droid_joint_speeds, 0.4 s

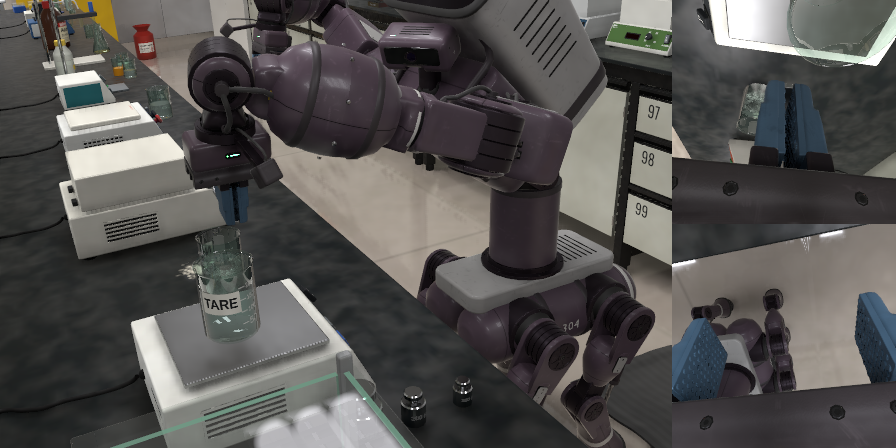R joints 100 127 -22 134 -56 91 -130, 522 -329 225, 19 0 -98, 0 -100 0, 94. L joints 146 81 -79 59 105 -108 102, 836 431 240, 0 -15 -99, 100 -4 1, 5. Torso joints 41. Camera 1030 1216 574, -35 -84 -42, -91 42 -7

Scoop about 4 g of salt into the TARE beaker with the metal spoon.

[0.00, 0.00, 0.00, 0.00, 0.00, 0.00, 0.00, 0.00, 0.02, 0.26, -0.08, 0.02, -0.04, 0.06, 0.44, 1.00, 0.001]
